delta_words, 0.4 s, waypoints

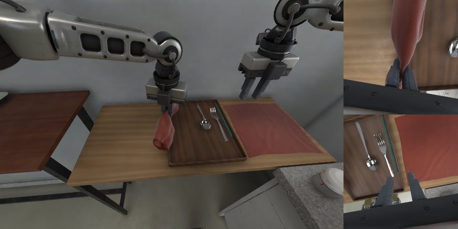R 240 234 319, 1 100 1, 100 -1 8, 30. L -14 308 309, -1 100 0, 97 1 -23, 7. Base. Head -5 45. Camera 397, 0 71 71, 100 0 0

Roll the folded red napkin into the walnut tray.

R right 0 L right 21 down 4 away 5 ccw 11 close 2 B500500500
